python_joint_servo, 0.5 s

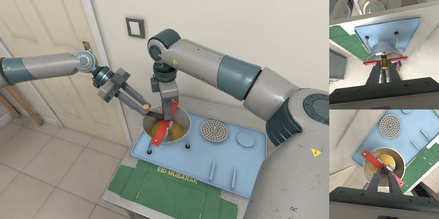R joints 101 18 -89 90 -80 94 -49, 618 -28 184, 0 -1 -100, -85 -53 0, 27. L joints 93 45 -94 101 129 -48 130, 617 57 179, -1 -78 -62, 100 -1 0, 26. Torso joints 681. Base. Camera 223 -172 666, 63 24 -74, 34 -94 -2
right.servo_j([1.765, 0.308, -1.562, 1.568, -1.396, 1.641, -0.859])
right.gripper.move(0.027)
left.servo_j([1.630, 0.780, -1.638, 1.755, 2.248, -0.845, 2.272])
left.gripper.move(0.026)
torso.move(0.681)
base.move(0.000, 0.000, 0.000)

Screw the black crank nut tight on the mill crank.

right.servo_j([1.817, 0.305, -1.640, 1.568, -1.349, 1.581, 0.397])
right.gripper.move(0.000)
left.servo_j([1.630, 0.780, -1.638, 1.754, 2.248, -0.845, 2.272])
